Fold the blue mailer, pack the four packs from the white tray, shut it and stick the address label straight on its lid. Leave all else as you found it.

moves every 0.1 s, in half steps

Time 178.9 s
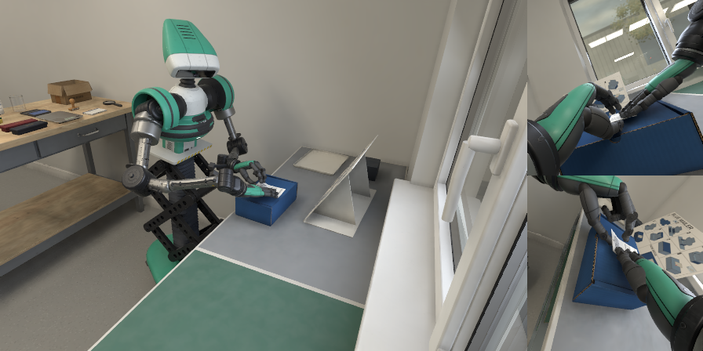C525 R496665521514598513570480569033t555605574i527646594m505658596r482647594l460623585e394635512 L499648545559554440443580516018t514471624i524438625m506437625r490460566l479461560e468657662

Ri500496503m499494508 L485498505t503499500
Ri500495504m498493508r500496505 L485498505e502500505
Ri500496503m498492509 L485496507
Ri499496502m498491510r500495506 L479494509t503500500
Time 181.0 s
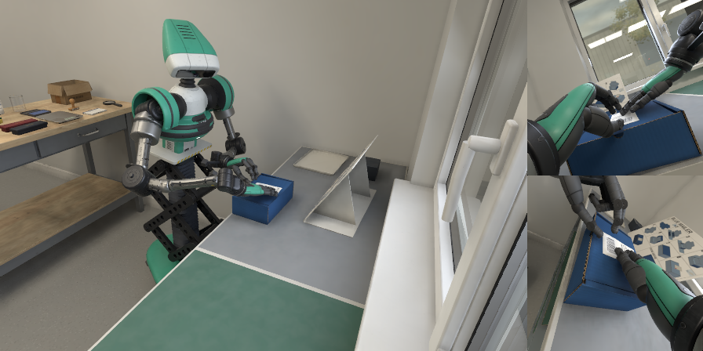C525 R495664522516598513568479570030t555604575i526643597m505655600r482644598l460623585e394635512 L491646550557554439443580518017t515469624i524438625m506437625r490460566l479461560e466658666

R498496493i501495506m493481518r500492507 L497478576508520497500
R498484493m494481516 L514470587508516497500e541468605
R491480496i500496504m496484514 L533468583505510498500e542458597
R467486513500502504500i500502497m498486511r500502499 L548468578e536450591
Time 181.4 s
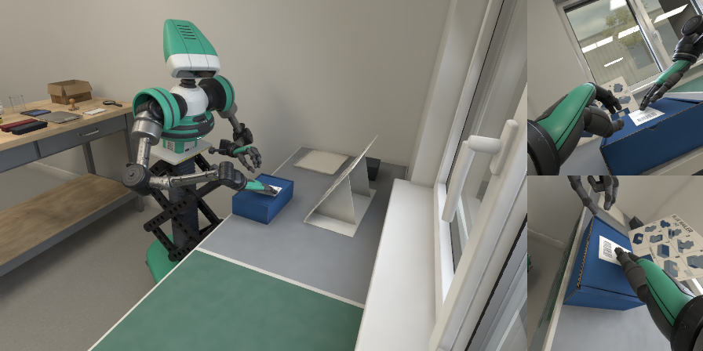C525 R495660522512599511570484570023t555604575i527638603m499645610r482637604l460623585e394633510 L494641566552556435447581527017t515469624i524438625m506437625r490460566l479461560e474652687

R443494532505500498500i500504495m498490507r500506495 L555468574e531444587
R436504538508500495500i500505494m499497502r501506494 L557466575e528436583
R446512535509500493500m500502498r501504496 L550470570e522436577
R465524525510500491500m505505497 L531482542e513458545
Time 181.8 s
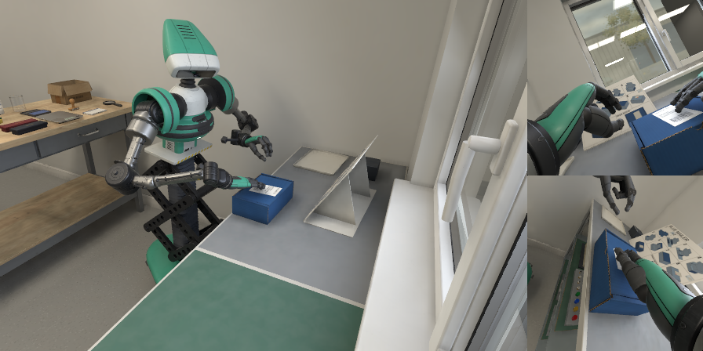C525 R483661530519597518569474568022t555604575i527643597m497639614r482645598l460623585e380633512 L507634583552556435448581528017t515469624i524438625m506437625r490460566l479461560e480638705

R479534516509500493500m507512490r500501499
R491538507508500497500m505507495 L503500499
R497540503m504506495
R499540502m503504495
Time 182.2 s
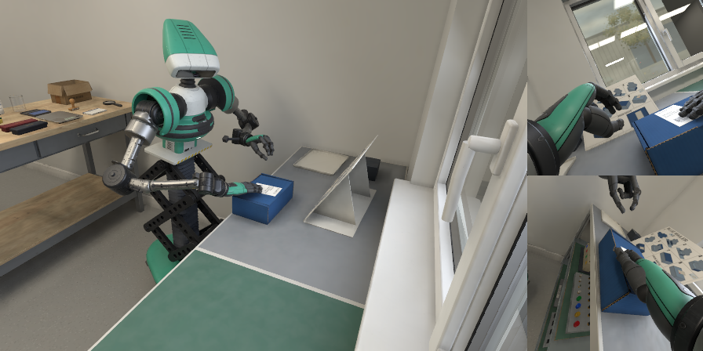C525 R481668531523595523568468566031t555604575i527644596m503655600r482646596l460623585e375636516 L507634583552556435448581528017t515469624i524438625m506437625r490460566l479461560e481636706

R499540502m503502497
R499532502
R499520502i500498503
R499502502
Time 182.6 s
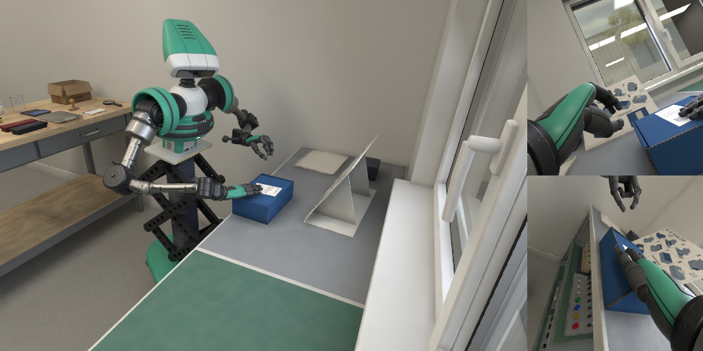C525 R481670531525594524567465565034t555604575i527648591m504659595r482649592l460624583e374637517 L507634584552556435448581527017t515469624i524438625m506437625r490460566l479461560e481636706

R499486502i500496505m502496505l501498502
R499472502i500495506m502496506r500494507l501498503
R497460497493498506500i499495506m501496506r500494507
R492444476490498509500i500499502m499497504r500497503l500500501
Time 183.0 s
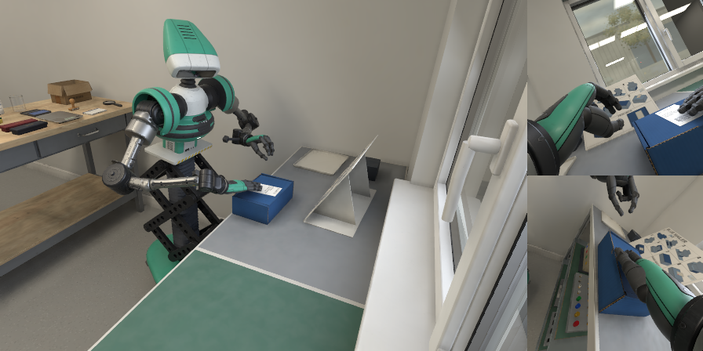C525 R481663530521595521568470567029t555604575i527642599m506654602r482642600l460622586e375635515 L507634584552556435448581527017t515469624i524438625m506437625r490460566l479461560e481637706

R485434454486500514500i500501499m498499500r500501499l500500499
R475436441486508514500m499500499
R466446436488514515500r500502498l499501498
R459456433491518514500l499502498
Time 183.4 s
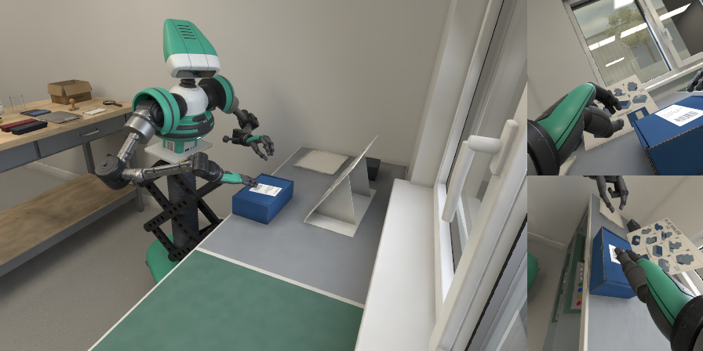C525 R475650517512599511575484564029t555604575i527643597m505653602r482644598l460621587e373625508 L507634583552556435448581527017t515469624i524438625m506437625r490460566l479461560e481637706

R455460432491520512500
R455462432491522512500l500502497
R459466438492520510500
R475480463495512507500l500499500
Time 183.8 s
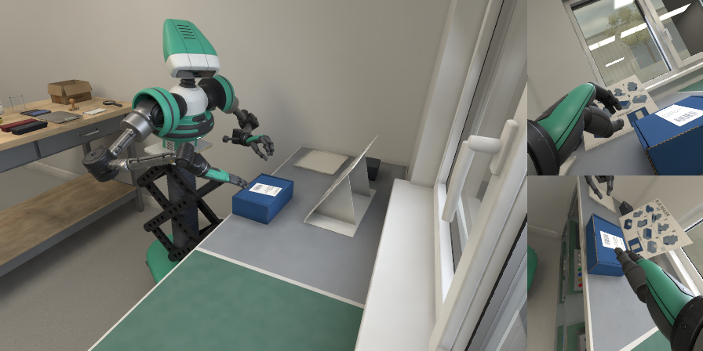C525 R465643503506600504584492553029t555604575i527643597m505653602r482645598l460623584e366617506 L507634583552556435448581527017t515469624i524438625m506437625r490460566l479461560e481636706

Rl500499501
hold
R500500500
hold
hold
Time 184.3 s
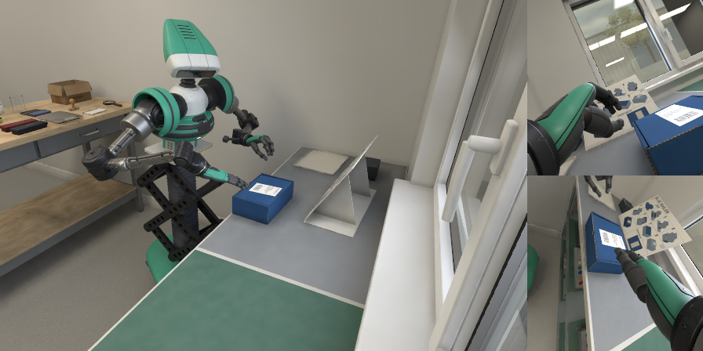C525 R465642503505600504585494553029t555604575i527643597m505653602r482645598l460622585e365616506 L507634584552556435448581527017t515469624i524438625m506437625r490460566l479461560e481637706

L497498501
L496498505
hold
hold
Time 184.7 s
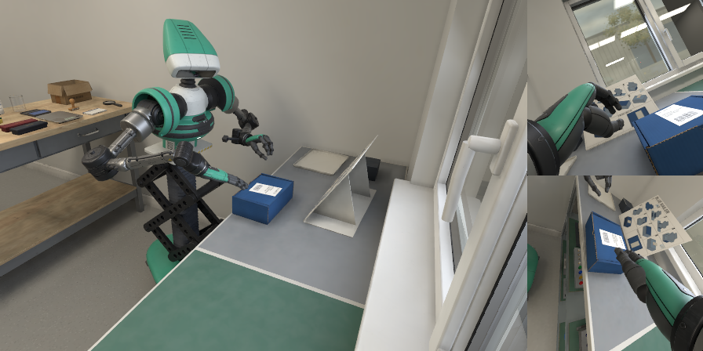C525 R465642503505600504585494553029t555604575i527643597m505653602r482645598l460622585e365616506 L507634584552556435448581528017t515469624i524438625m506437625r490460566l479461560e481636707

hold
hold
hold
hold
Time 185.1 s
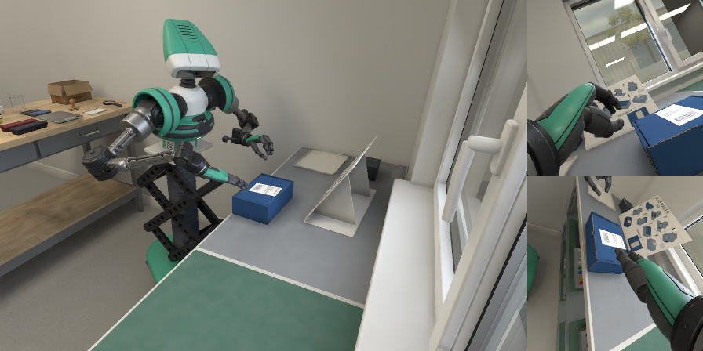C525 R465642503505600504585494553029t555604575i527643597m505653602r482645598l460622585e365616506 L507634584552556435448581527017t515469624i524438625m506437625r490460566l479461560e481636707

hold
hold
hold
